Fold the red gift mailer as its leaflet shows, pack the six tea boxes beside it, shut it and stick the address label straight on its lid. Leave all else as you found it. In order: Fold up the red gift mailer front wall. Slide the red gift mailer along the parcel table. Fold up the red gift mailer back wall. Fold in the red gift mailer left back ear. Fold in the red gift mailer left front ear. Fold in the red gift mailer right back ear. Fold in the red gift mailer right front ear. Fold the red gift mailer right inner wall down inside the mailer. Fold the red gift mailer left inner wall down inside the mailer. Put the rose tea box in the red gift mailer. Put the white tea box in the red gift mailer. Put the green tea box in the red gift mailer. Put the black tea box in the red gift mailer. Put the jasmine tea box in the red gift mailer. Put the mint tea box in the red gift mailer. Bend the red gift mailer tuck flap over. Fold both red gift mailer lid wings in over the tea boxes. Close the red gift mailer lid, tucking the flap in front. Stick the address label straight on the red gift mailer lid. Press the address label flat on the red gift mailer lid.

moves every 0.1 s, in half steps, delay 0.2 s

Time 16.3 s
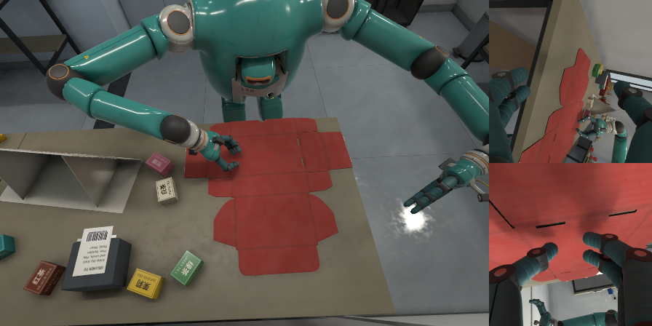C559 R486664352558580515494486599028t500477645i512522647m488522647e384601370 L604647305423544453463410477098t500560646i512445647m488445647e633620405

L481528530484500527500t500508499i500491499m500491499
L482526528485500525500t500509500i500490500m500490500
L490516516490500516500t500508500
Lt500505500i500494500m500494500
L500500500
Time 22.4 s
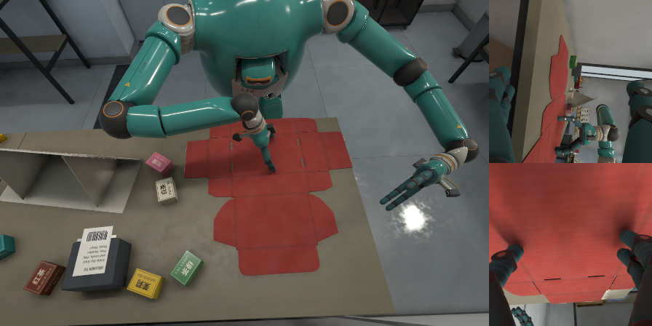C559 R516667360534594505494497600110t500436645i512563647m488563646e422608345 L598654313415514448488401493126t500575646i512426647m488426647e632637416

R519500505
R527502507
R527500507e529498493
R527500507
R528500505
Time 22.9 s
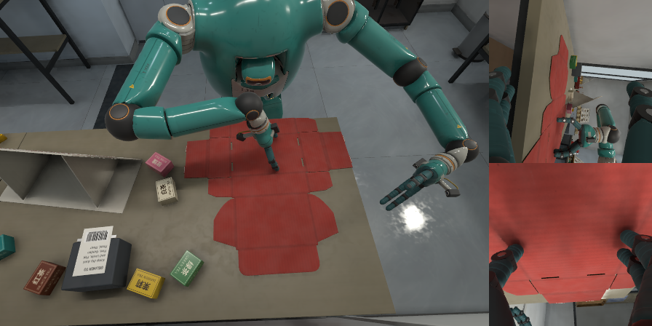C559 R519667361534594505494497600110t500436645i512564646m488563646e426609344 L598654313415514448488401493126t500575646i512426647m488426647e632637416

R518502503
R508500502
hold
hold
R501502498
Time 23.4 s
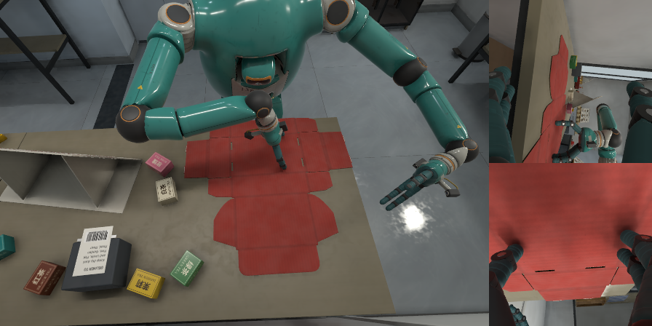C559 R524667362534594505494497600110t500436645i512563646m488563646e432609343 L598654313415514448488401493126t500575646i512426647m488426647e631637416

R499506496
R499508496
R499508496
R499510496502500501500i500498501
Rt500499500i500497501
Ri500496501
Rt500498500
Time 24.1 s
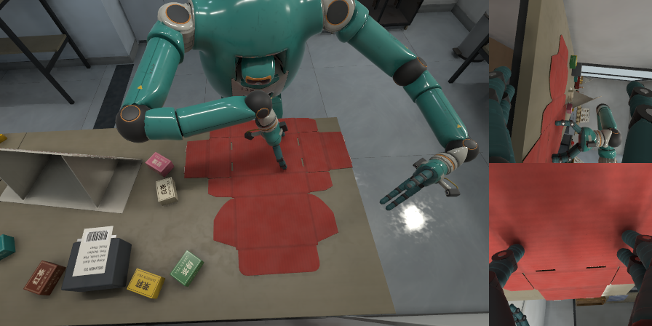C559 R525667361534594504494497600110t500437645i512565646m488563646e432609343 L598654313415514448488401493126t500575646i512426647m488426647e631637416

R501510498i500495501
R512510501t500498500
R524510504t500498500i500494501
R529510506
R529508506i500494502
R529508506t500502501
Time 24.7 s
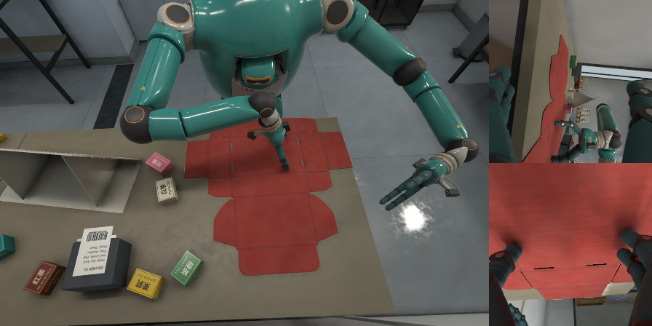C559 R528667362534594505494497600113t500434645i512564646m488563646e434610342 L598654313415514448488401493126t500575646i512426647m488426647e631637416

R529510508t500503501
hold
R508510502t500505501
hold
Rt500506502
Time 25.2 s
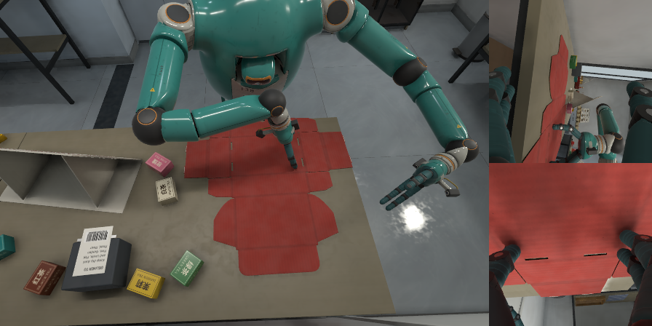C559 R533667363534594505494496600113t500433645i512563647m488563646e441611342 L598654313415514448488401493126t500575646i512426647m488426647e631637416

hold
R502510501t500506502 B499500500
R503510497t500507501 B498500500
R504510493i500494501 B496500500
R505510491t500507501 B494500500
R503510488 B493500500
R504510485 B491500500
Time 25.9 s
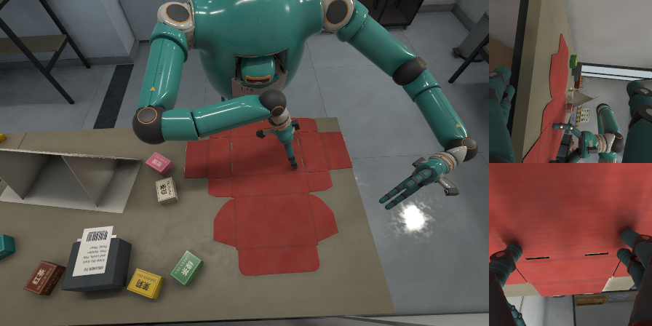C559 R533667363534594505494497600112t500435645i512564646m488563646e441610342 L598654314415514448488401493126t500575646i512426647m488426647e631637417

R503510480t500507501 B490500500
R504510478t500507502 B489500500
R504510476i500494502e501498498 B488500500
R505510474 B486500500
R505510472 B486500500
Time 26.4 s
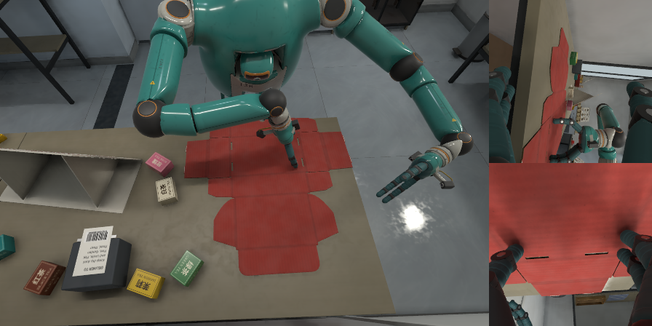C559 R534667363534594505494497600110t500436645i512563646m488563646e440610347 L597654320415514448488401493126t500575646i512426647m488426647e630637422

R505512472 B485500500
R506512471i500493501 B484500500
R506512471t500505501 B484500500
R506512471 B484500500
R506512469 B484500500
